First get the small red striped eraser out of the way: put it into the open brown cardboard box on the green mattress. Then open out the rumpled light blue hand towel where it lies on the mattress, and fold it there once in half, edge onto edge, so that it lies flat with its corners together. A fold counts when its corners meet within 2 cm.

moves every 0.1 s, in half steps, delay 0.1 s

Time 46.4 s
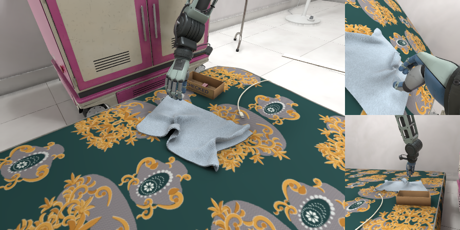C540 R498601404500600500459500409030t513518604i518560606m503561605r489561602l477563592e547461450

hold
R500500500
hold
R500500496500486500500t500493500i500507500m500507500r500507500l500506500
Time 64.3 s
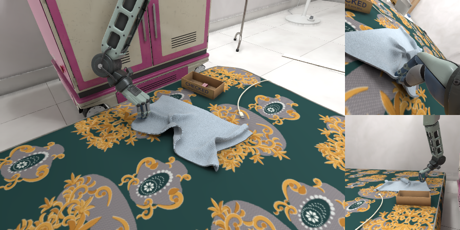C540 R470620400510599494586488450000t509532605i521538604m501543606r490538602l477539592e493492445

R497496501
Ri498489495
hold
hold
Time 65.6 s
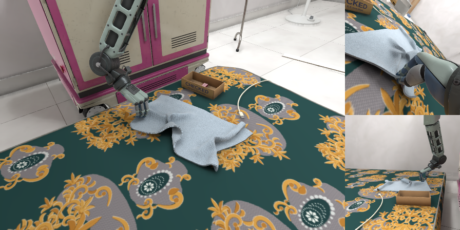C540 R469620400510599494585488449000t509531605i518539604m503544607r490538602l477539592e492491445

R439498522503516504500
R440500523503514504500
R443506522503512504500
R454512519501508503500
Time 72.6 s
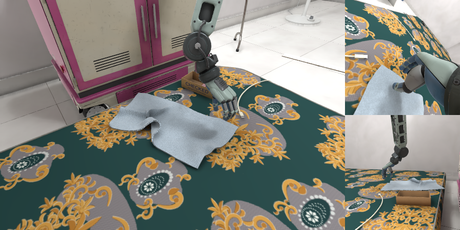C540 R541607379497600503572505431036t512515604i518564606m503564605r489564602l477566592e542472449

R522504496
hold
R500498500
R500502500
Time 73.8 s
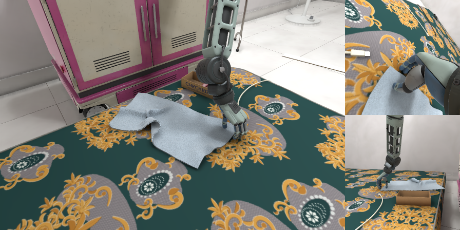C540 R545623377492599507576510436036t512515604i518563606m503564605r489564602l477566592e538492452

hold
Ri500501500
hold
R499502502
R499504502t500503500i500497500m500496500r500497500l500497500
Rt500505500i500495500m500495500r500495500l500496500
Rm500495500l500496500
Rt500504500i500495500m500495500r500495500l500495500
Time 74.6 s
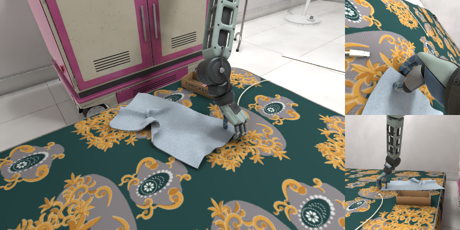C540 R546623377493600506576510436030t512518604i518561605m503560605r489560602l477563592e538492452

Rt500504500i500495500m500495500r500495500l500495500
Rt500504500i500494500m500495500r500495500l500495500
Rt500504500i500494500m500495500r500495500l500495500
Rt500505500i500494500m500495500r500495500l500495500
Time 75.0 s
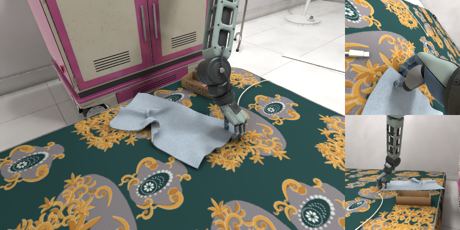C540 R546623376493600506576510436022t513521605i518558606m503554605r489555602l477557592e538492452

Rt500505500i500493500m500495500r500495500l500495500
Rt500505500i500493500m500494500r500495500l500494500
Rt500506499i500492499m500494499r500495500l500494500
Rt500507499i500492499m500493499r500495500l500494500
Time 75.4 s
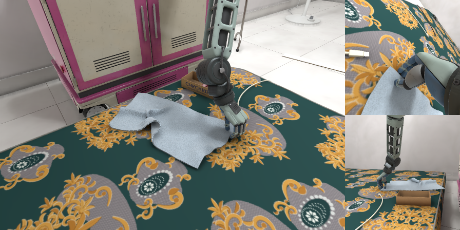C540 R546623377493600507576510436014t513524605i518552606m503550606r489549602l476551592e538492452

Ri500493499m501493499r500495500l500494500
Rt500502499i499493499m501493499r500495500l500494500
Ri499492499m501498499r500495500l501494500
Rr500495500
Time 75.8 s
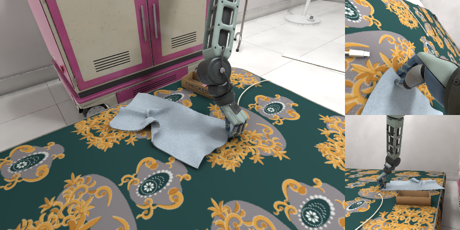C540 R546623377492599507576510436010t513524605i518547606m503547607r489543602l476543592e538492452

Ri500492498r500496500
Rt500507499i500495498m500497499
Rt501515496i499492497m500494498
Rt502523493i499490496m500492497
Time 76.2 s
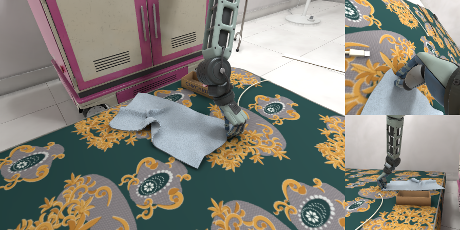C540 R546624377492599507576510436008t512524605i518542605m504547606r489538602l477540592e538492452

Rt503524491i499490495m500491496
Rt503518493m500492497
Ri499492496m501493497
Rt505515494
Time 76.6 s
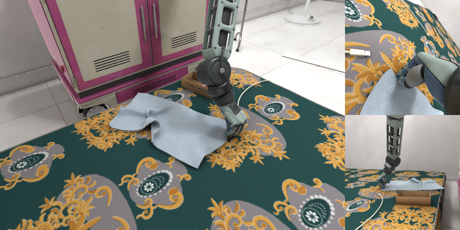C540 R545624377492599507576510436000t509535602i517536603m503542604r489538602l477540592e538492452

Rt505515494m501495498
R500498500
R512484495493500492500
R526468489486500484500
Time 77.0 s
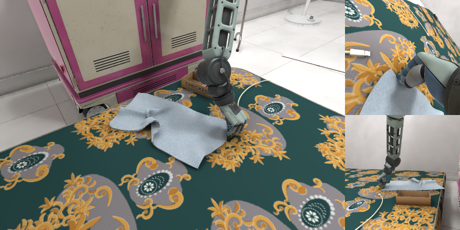C540 R546624377493600506577510436000t508535602i516535603m504541605r489538602l477540592e538491452

R523472492489500487500m500494497
hold
R503496499
Rt506515494i501495498r500502500
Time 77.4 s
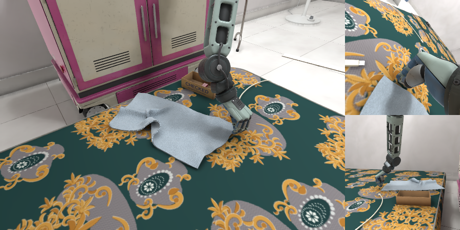C540 R550620375500600500577500436000t508535602i516535602m504542605r489538602l477540592e538488451

R499496502i501496498r500504500l500503499
R490498506503500504500t506508497i501501500m500500498r500508500l499507500
R480498512504500505500t505493501i501513503m500513501r499513501l498515501
R476500517506500505500t504481502i502525503m500522502r500520500l499520501
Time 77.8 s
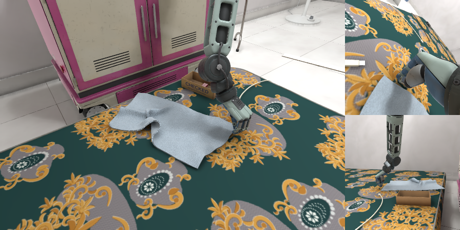C540 R548620376498600501577502436000t509536602i517538604m503543605r489544602l477544592e538487450

R476500515505500507500t503479503m500516501r501515500
R484498510i501518500m500511499
Ri500508499r500506500l501506499
R498506499
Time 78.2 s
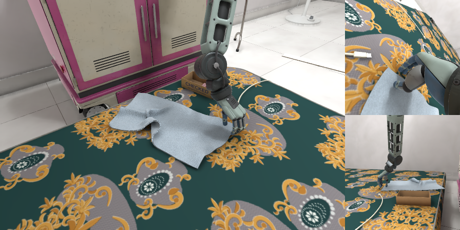C540 R544620378495600504577507436033t512516605i518562606m503562606r490560602l476562592e539486450

R500516500
R499520502
R500520500
hold
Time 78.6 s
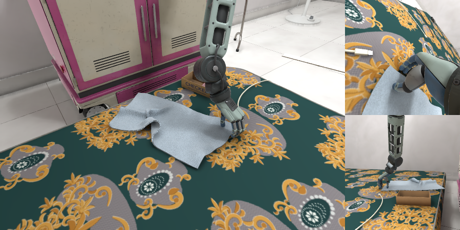C540 R544623378495600504577507436036t512514605i518564605m503564605r489564602l477565592e537490451

R499506502502500501500
Rt500502499
Rt500503499
Rt500507500i500498501m500498501r500496500l500497500
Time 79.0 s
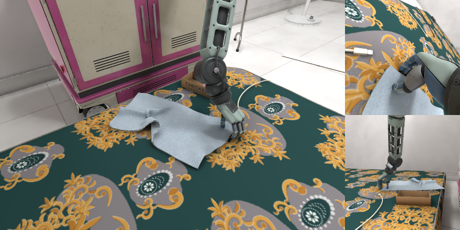C540 R544624378494600505577507436037t512513605i518562605m503563605r489564602l477565592e537491451

Rt500506500i500496500m500496500r500494500l500495500
R496506503500500500500m500496500l500495500
Rt500506500i500495500m500495500r500494500l500495500
Rm500495500r500494500l500495500
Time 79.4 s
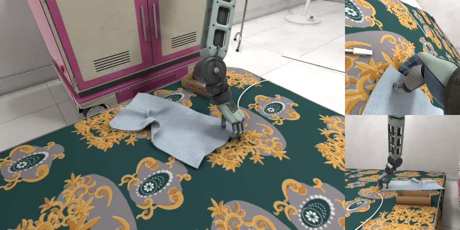C540 R544624378495600504577507436032t513516605i518561605m503559605r489558602l477561592e537491451

R498506504m500495500r500494500l500495500
Rt500502500i500494500m500495500r500494500l500495500
Rm500495500r500494500l500495500
Rt500502499i500494500m500495500r500494500l500495500
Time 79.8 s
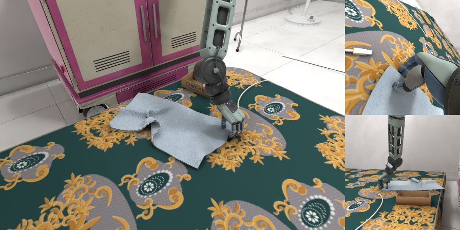C540 R544623378495600504577507436027t513516605i518558606m503554605r489551603l477555592e537491451

Ri500493500m500495500r500494500l500495500
Ri500493500m500494500r500494500l500495500
Ri500492499m500494500r500494499l500495500
Ri500491499m500494500r500494499l500495500
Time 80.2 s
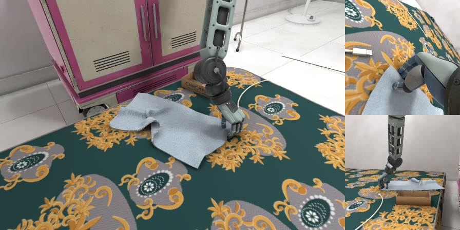C540 R545623378495600504577507436022t513516604i518553606m503548606r489544603l476548592e537491451

Ri499491499m500494499r500495500l500495500
Rm500493499l501494500
Ri500494499
Ri500494499m500494499
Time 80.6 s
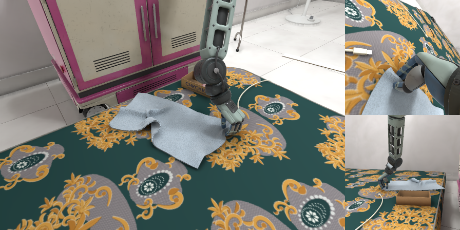C540 R544624378495600504577507436014t513516604i517544606m503543606r489538603l477542592e537491451

hold
Rt500504500m500498499l500499500
Rt501512499i500497499m501496498
Rt501521496i499494497m501494497
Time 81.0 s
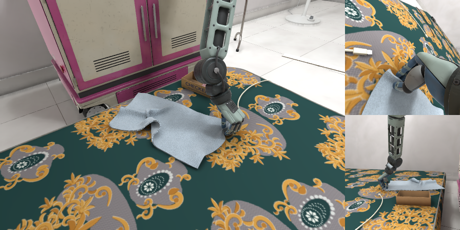C540 R544624378494600505577507436011t513517604i518539605m503541606r489538603l477540592e537491451

Rt502527493i499490496m501491496
hold
hold
Rt502521493i501489495
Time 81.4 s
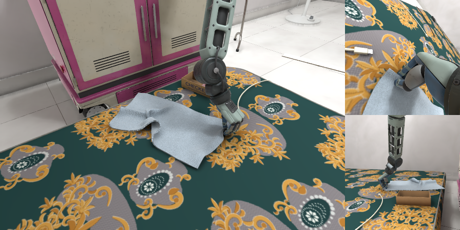C540 R544624378494600505577507436002t513524604i515539604m502537605r489538603l477540592e537491451

hold
hold
Rt502522493i498488494
hold
hold
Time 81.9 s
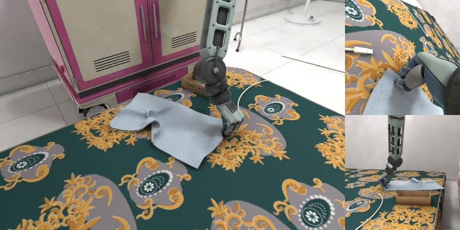C540 R544624378494600505577508436001t513524604i518539605m502537605r489538603l477540592e537491451

R514488496497498496500
R529472488496496495500
R544474480495494493500
R551484475497494494500
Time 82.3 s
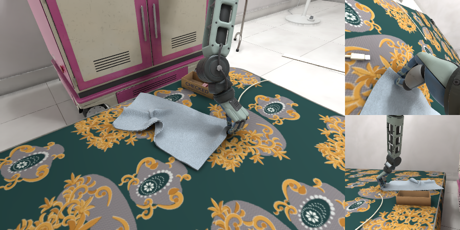C540 R550620376497600502579504438001t513526604i517540605m502538605r489538603l477540592e539489451

R555492472496496495500
R551494475496496495500
R531496485
hold
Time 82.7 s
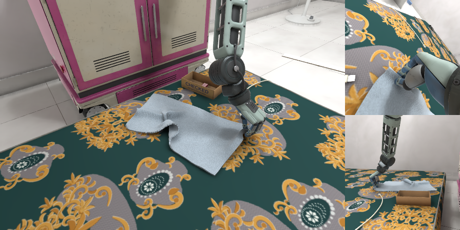C540 R560619371500600500580500440001t513526604i517540605m502538605r489538603l477540592e539494453

hold
hold
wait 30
R481470515
R462444530499498497500
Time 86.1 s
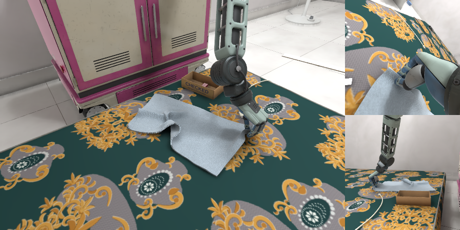C540 R559619371500600500580500441000t513526604i517540605m502538605r489538603l477540592e540490452

R453432534497496496500
R448440538497496496500
R442450542499496497500
R436462545499496497500
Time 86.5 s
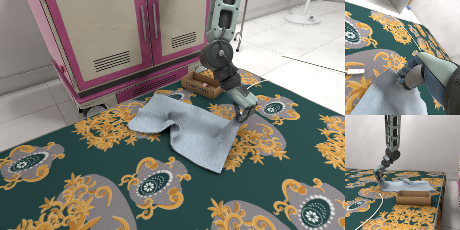C540 R549606379502600498582497442000t513526604i517540605m502538605r489538603l477540592e541471448

R434472549499494497500e489462492
R433476551497494496500
R433478551498494495500
R428482550
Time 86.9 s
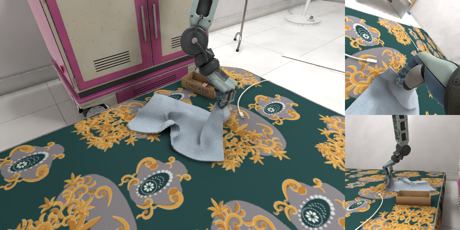C540 R535600389505600497584494446000t514526604i517540605m502538605r489538603l477540592e537464446

R428492550499496497500
R431502550497494496500
R430512551497494496500
R435518550498494495500
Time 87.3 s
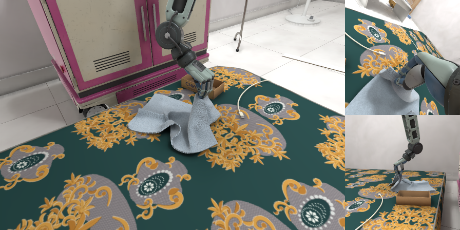C540 R520599400508600495586491449000t514526604i517540605m502538605r489538603l477540592e529463444

R434520549
R431522550497496496500
R434526549497494496500
R432532548497494496500
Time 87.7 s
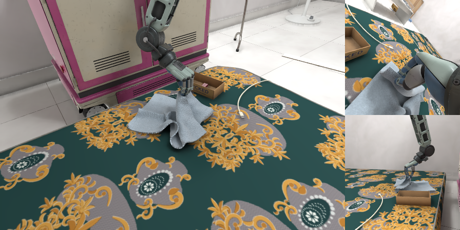C540 R505604410511599494587487452000t514526604i517540605m502538605r489538603l477540592e519469442

R437536546499496497500
R441540544499496497500
R445540541497496496500
R449536537497496496500
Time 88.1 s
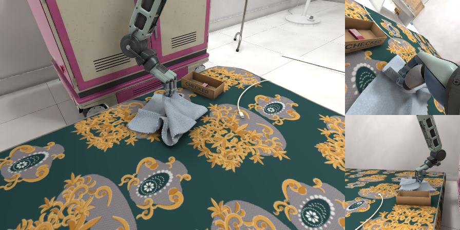C540 R492613420514599493588485455000t514526604i517541605m502538605r489538603l477540592e509479442

R456532531
R464528526499498497500
R478518516
hold
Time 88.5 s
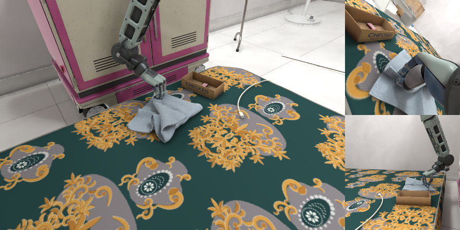C540 R484619426516598493589482457000t514526604i517541605m502538605r489538603l477540592e502487443

hold
hold
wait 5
R497498501t501519493i499487494m502495497r500501500l500501500
R494498503t500514496i500494497m501500498r500504500l499504500
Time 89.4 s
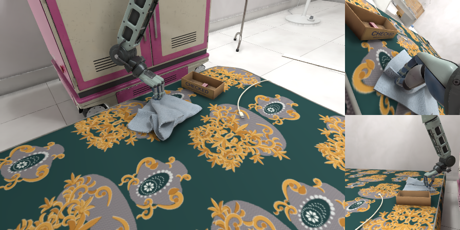C540 R483620426516598493589482457000t514526604i517541605m502538605r489538603l477540592e502487443

R494498503t499504500i501508501m500510500r500510500l499510500
R494500503t499503500i501510501m500510499r500508500
R494500503t498495500i499516500m501514499r500513500l500514500
R494498503t499498501i499507499m501507500r500506500l500506500
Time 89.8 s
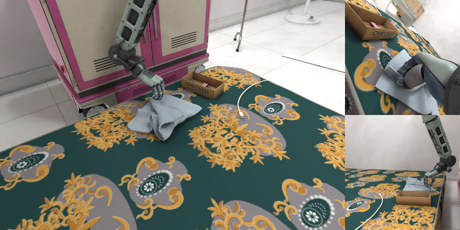C540 R482620427516598493589482457006t513529604i518549606m503547605r489546602l476548592e501487443

R494498503t499491500i499509499m500510500r501508500l500508500
R491498504501500503500t500496500i500502499m500504500r500505500l501505500
R482490509505500512500t500490500i500508500m500510500r500510500l500510500
R476478512509502518500r500509500l501509500
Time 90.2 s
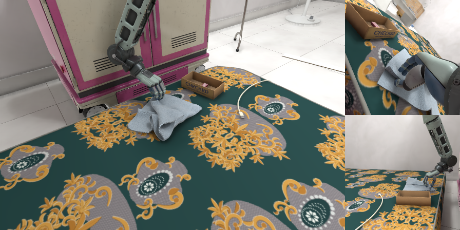C540 R480620428514599493589484457023t512522604i517558605m504557605r489556602l477558592e501486443

R485448508510514516500e541444490
R498422499509526514500
R508428493504532509500l500501500
R512454490503534504500
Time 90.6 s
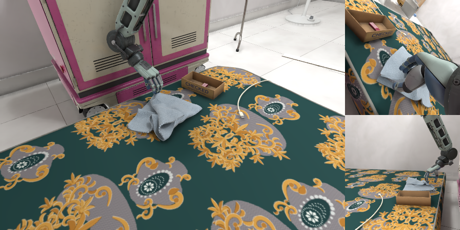C540 R477607429502600499584498445036t512515605i517563605m504564605r490563602l477566592e509471441

R514474487502536501500
R516482483499536502500
R518488482497536501500
R519494481498540499500
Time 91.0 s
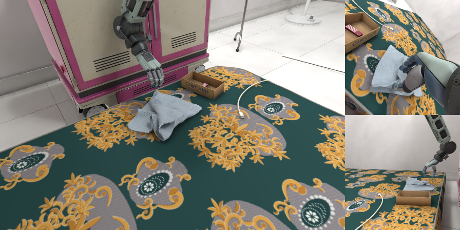C540 R481602426500600499566499425036t512515605i517563605m504564605r490564602l477566592e512464441

R524496476498550499500
R529496470496560500500
R533498468496566500500
R533498468496566500500
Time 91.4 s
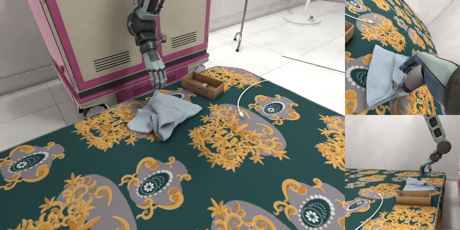C540 R486602420499600497531497405036t512515605i517563605m504564605r490564602l477566592e517459441

R533496468496564500500
R533496468496564500500
R534496466496566500500
R534496466496568500500
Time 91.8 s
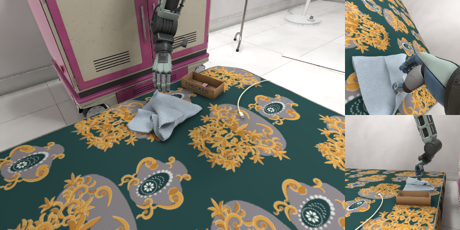C540 R493602413497600495483494402036t512515605i517563605m504564605r490564602l477566592e530456444

R533496468496568500500
R532498469496560500500
R522498480496538500500
R508498493
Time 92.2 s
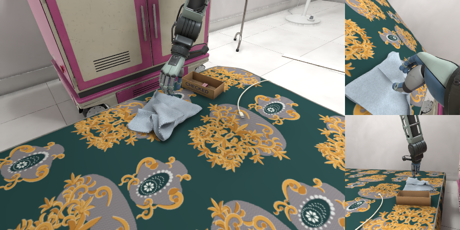C540 R500601406495600493441492420036t512515605i517563605m504564605r490564602l477566592e547458450

R499498497500502500500
hold
hold
R500526482490504511500t500498500i500502500m500502500r500503500l500502500
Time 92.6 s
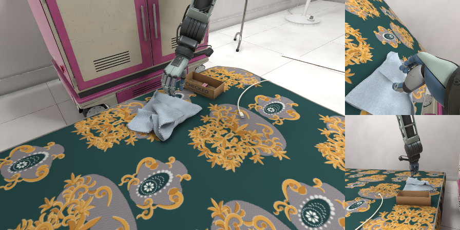C540 R500601406495600493439492421036t512515605i517563605m504564605r490564602l477566592e547458450

R502552465479508518500
R504564462475508521500r500502500
R500560466477508517500e542620549
R500550479e510584528
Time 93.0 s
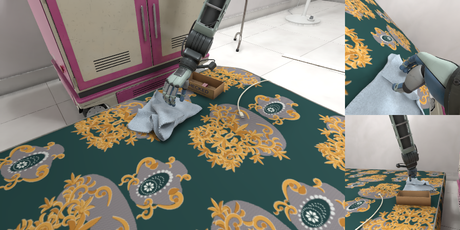C540 R500612399483597481437474427039t512513605i517565605m504566605r490566602l477568592e560483460

R497540492495502504500e495554513
R499522497
hold
hold
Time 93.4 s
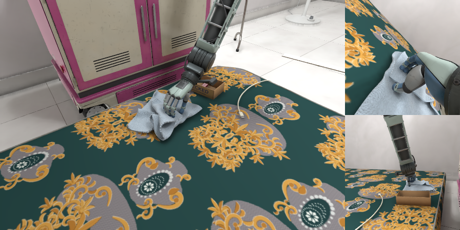C540 R500619396479595477437469429040t512513605i517565605m504566605r490566602l477568592e559490462

hold
hold
hold
hold
hold
